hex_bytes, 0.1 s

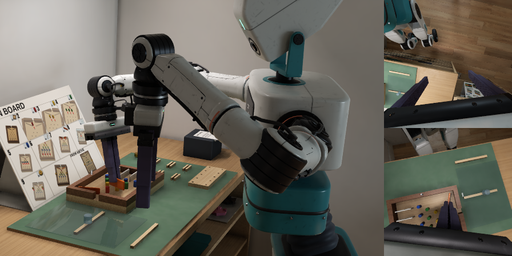R -177 643 1701, 20 96 -17, -67 0 -74, 3. L -57 444 1134, 0 100 0, -2 0 -100, 128. Base. Camera 733, 2 27 96, 100 -7 0

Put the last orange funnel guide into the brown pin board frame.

7E380C87E800800800FFF800800800800800800000800800800
